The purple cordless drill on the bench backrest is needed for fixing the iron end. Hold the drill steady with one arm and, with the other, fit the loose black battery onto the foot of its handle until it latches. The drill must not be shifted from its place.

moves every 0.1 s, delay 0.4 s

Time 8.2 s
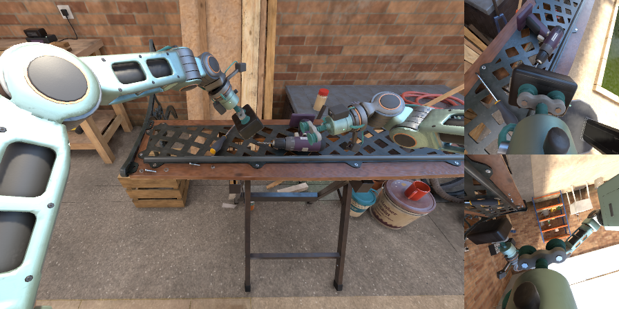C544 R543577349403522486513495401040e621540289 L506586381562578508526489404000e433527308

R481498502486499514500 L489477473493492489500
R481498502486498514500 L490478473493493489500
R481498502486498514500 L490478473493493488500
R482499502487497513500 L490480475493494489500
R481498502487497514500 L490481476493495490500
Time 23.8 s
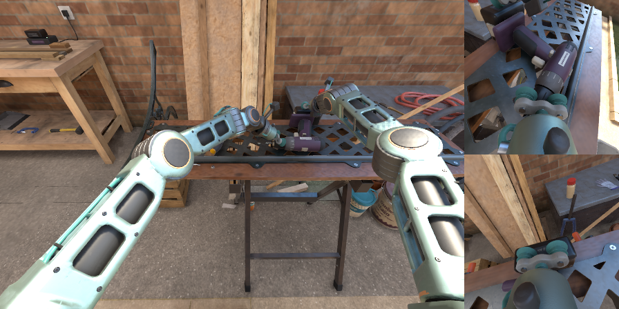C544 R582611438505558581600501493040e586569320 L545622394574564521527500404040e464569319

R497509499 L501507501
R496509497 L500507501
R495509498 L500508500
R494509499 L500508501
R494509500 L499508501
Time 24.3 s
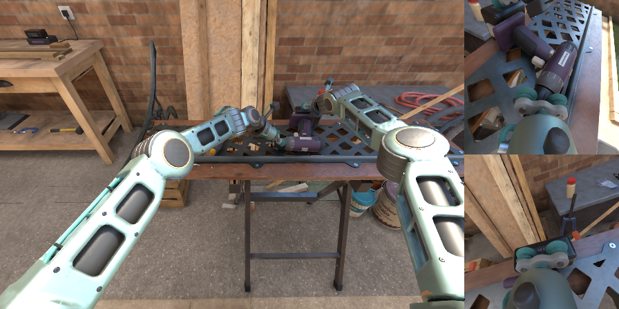C544 R582611437505558581600501494040e587568320 L545622394574564521527500404040e464569319

R494510500 L499509501
R494510501 L498509500
R494510501 L498510500
R495510501
hold
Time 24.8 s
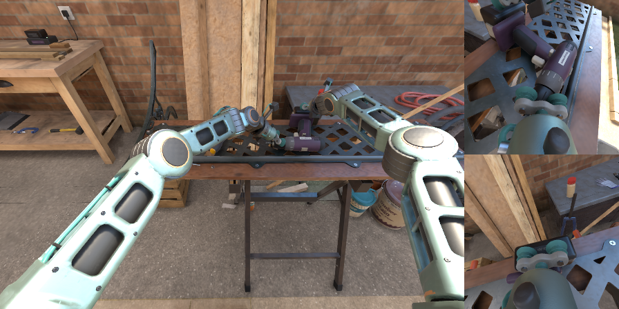C544 R580611436505558581600501494040e588568319 L544622394574564521527501404040e463569319

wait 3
R497510501 L501506502
R496510501
L501506502
L501506502
hold
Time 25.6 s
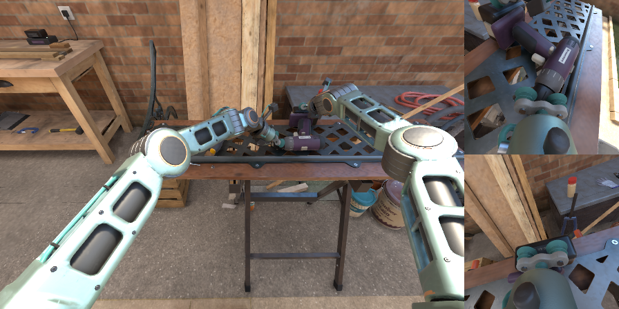C544 R579611436505558581600501494040e588567319 L544623394574564521527500404040e462568319

L502505502
hold
hold
hold
hold
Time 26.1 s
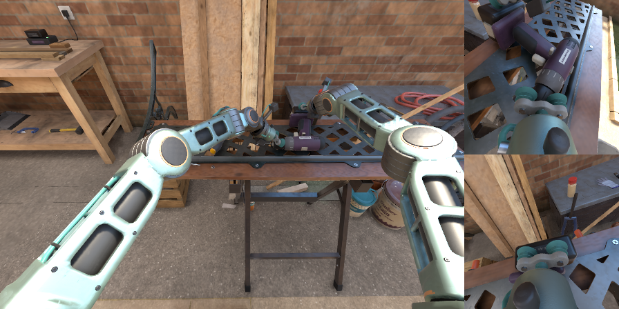C544 R579611436505558581600501494040e588567319 L544622394574564521527500404040e463569319

L502504501
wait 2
R498510500 L502504501
L502503502
hold
L502503501
L502504501
hold
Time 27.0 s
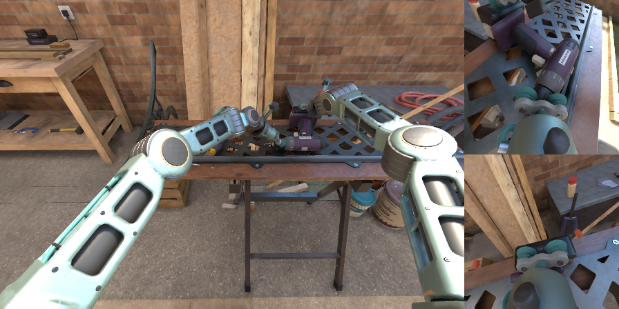C544 R579611436505558581600501493040e588567319 L544622394574564520527500404040e463569319

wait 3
R499510500
hold
R499510501
R500510501
hold
R500510501
hold
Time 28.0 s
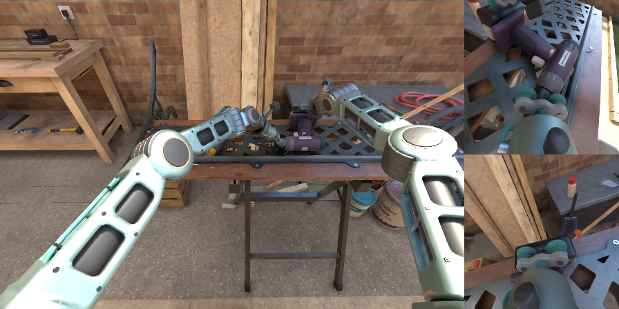C544 R579611436505558581600501493040e588567319 L545622394574564520527500404040e464569319

hold
L501504501
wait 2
R500509502
R500509504
R500509505500499499500
R501508505
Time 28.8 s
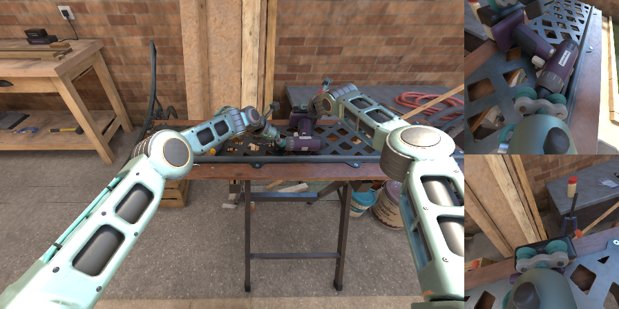C544 R579611436505558581600501493040e587568319 L545622394574564520527500404040e464569319

hold
hold
hold
R500505501
R500500499
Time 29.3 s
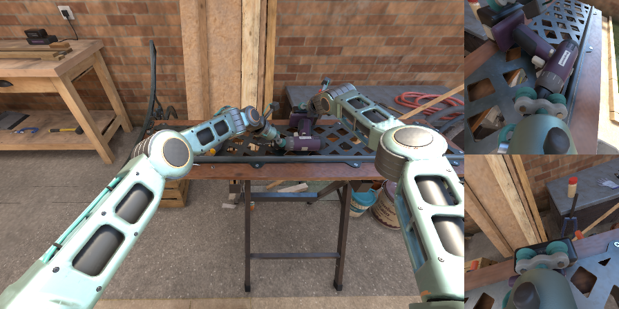C544 R579611438505558581600501494040e585568320 L545622394574564520527500404040e464569319

R500494497
R500489495
R500484494
R499481493
R500481492
R500482493
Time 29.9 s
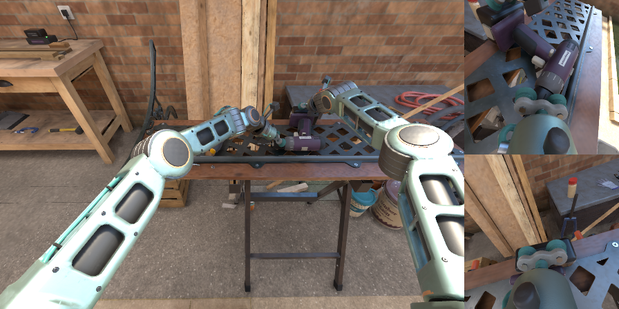C544 R579609436505558581600500494040e588565318 L545622394574565520527500404040e463569318

R500489496
hold
hold
hold
hold
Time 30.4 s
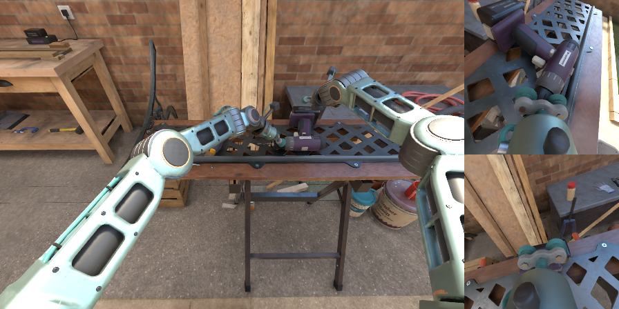C544 R579599432505558581600500494040e593559316 L545622394574565520527500404040e463569318

hold
R500502501
R500503502
hold
R501502501
R501501500
hold
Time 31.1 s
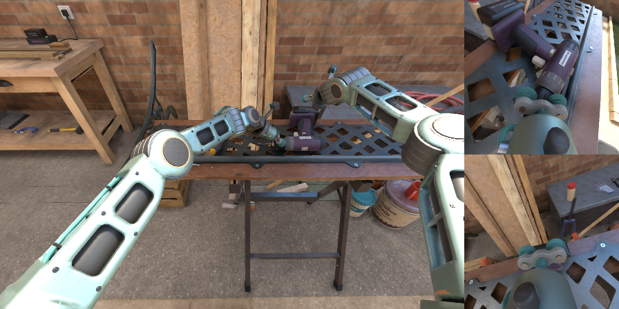C544 R579599432504558581600500494040e592559316 L545622394574565520527500404040e463569318

R500498499 L500503500
R500492494 L499500500
R501485486499500500500 L497496499
R503479477496500500500 L494492498
R504477471493500500500 L491486495500500502500
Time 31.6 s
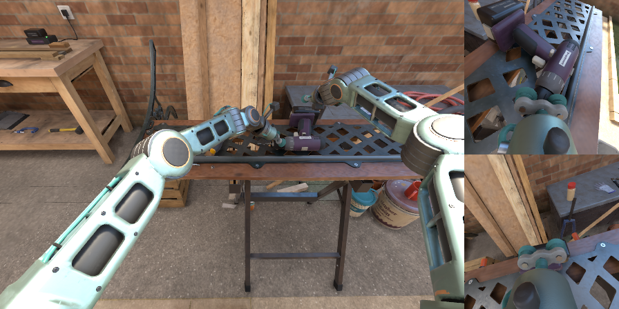C544 R579599432504558581600500494040e593559315 L545622394574565520527500404040e463569318

R505479467488500500500 L484476488498500507500
R506482465485500501500 L478468481497500511500
R507483464484500501500 L475464478496500513500
R508484463483500501500 L475464478496500514500
R508485464483500501500 L475465478496500514500
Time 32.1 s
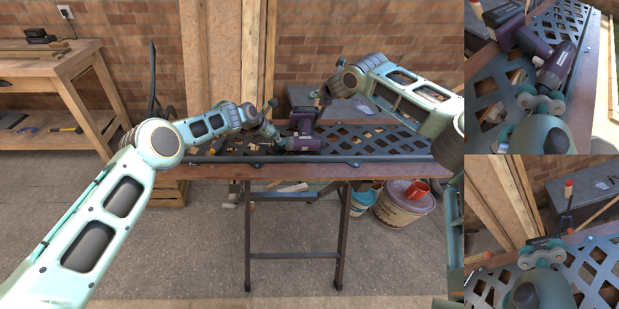C544 R580589419504566575600500494040e601550309 L540615391571568520527500404040e458558318

R507485466483500501500e492475492 L476467479495500514500
R505487471486500501500e491475492 L480472482496500512500
R504490478489500500500e491480494 L486479487497500509500
R502495489 L493489493
hold
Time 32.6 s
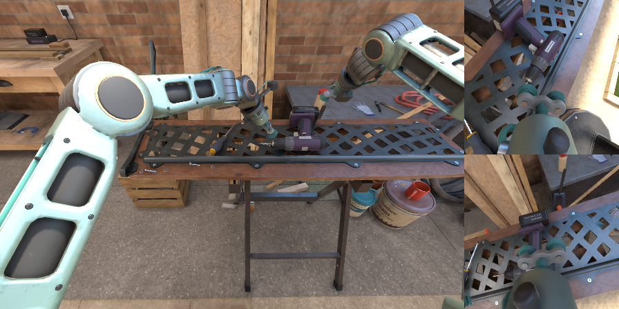C544 R584581400503584554600500495040e601539304 L527597379553584515527500404040e453532309

R501501500
hold
hold
hold
hold
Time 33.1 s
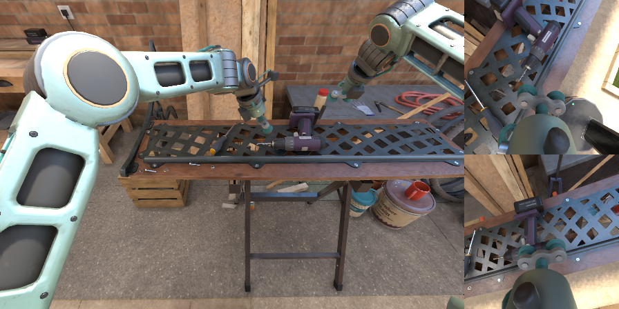C544 R585578394503589545600500494040e599533302 L524592376546588513527500404040e454526305

hold
R500499500
hold
hold
hold
hold
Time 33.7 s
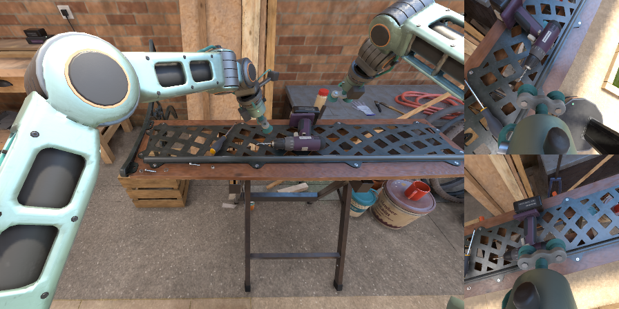C544 R585578394503589545600500494040e599533302 L524592376546588513527500404040e454526306

hold
hold
hold
hold
hold
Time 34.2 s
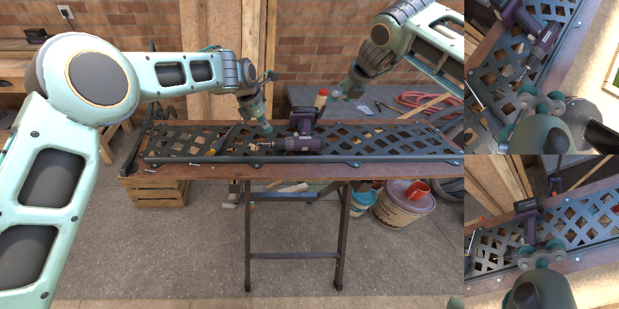C544 R585578394503589545600500494040e599533302 L524592376546588513527500404040e454526306

hold
hold
hold
hold
hold
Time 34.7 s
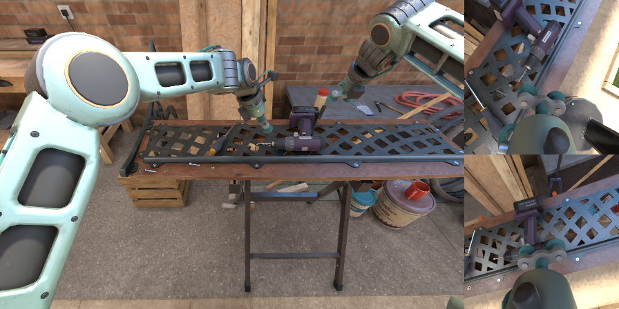C544 R585578394503589545600500494040e599533302 L524592376546588513527500404040e454526306

done
